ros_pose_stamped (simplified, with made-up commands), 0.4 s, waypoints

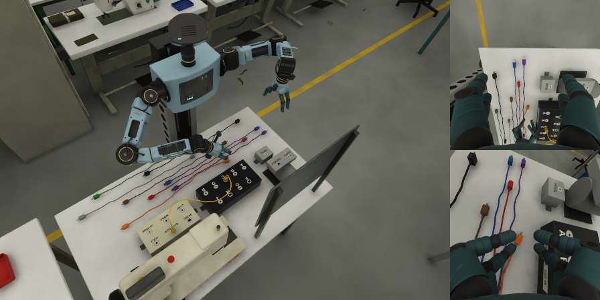R 384 -17 98, 14 67 -73, 95 12 29, 21, tips 19 -19 109, 19 19 109, -19 22 131, -19 -23 131. L 372 309 276, 0 0 -100, 100 0 0, 112, tips 19 66 131, 19 -66 131, -19 -66 131, -19 66 131. Base. Camera 969 -558 1306, -41 38 -83, 61 79 6
right_pose: {position: {x: 0.3839, y: -0.0173, z: 0.0983}, orientation: {x: -0.576, y: -0.731, z: -0.328, w: 0.162}}
right_gripper: {position: 0.0214}
right_thumb: {thumb_x: 0.0186, thumb_y: -0.0187, thumb_z: 0.1088}
right_index: {index_x: 0.0186, index_y: 0.0189, index_z: 0.1093}
right_middle: {middle_x: -0.0186, middle_y: 0.0224, middle_z: 0.1309}
right_ring: {ring_x: -0.0186, ring_y: -0.0229, ring_z: 0.1308}
left_pose: {position: {x: 0.3720, y: 0.3095, z: 0.2758}, orientation: {x: -0.707, y: -0.707, z: 0.002, w: 0.000}}
left_gripper: {position: 0.1117}
left_thumb: {thumb_x: 0.0186, thumb_y: 0.0661, thumb_z: 0.1310}
left_index: {index_x: 0.0186, index_y: -0.0661, index_z: 0.1310}
left_middle: {middle_x: -0.0186, middle_y: -0.0661, middle_z: 0.1310}
left_ring: {ring_x: -0.0186, ring_y: 0.0661, ring_z: 0.1310}
base: {forward: 0.0000, left: 0.0000, turn_left: 0.000}

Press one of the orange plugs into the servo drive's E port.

right_pose: {position: {x: 0.3829, y: -0.0094, z: 0.0798}, orientation: {x: -0.640, y: -0.630, z: -0.370, w: 0.238}}
right_gripper: {position: 0.0215}
right_thumb: {thumb_x: 0.0186, thumb_y: -0.0188, thumb_z: 0.1088}
right_index: {index_x: 0.0186, index_y: 0.0189, index_z: 0.1094}
right_middle: {middle_x: -0.0186, middle_y: 0.0223, middle_z: 0.1310}
right_ring: {ring_x: -0.0186, ring_y: -0.0233, ring_z: 0.1301}
left_pose: {position: {x: 0.3718, y: 0.3095, z: 0.2758}, orientation: {x: -0.707, y: -0.707, z: 0.002, w: 0.001}}
base: {forward: 0.0002, left: 0.0001, turn_left: 0.000}
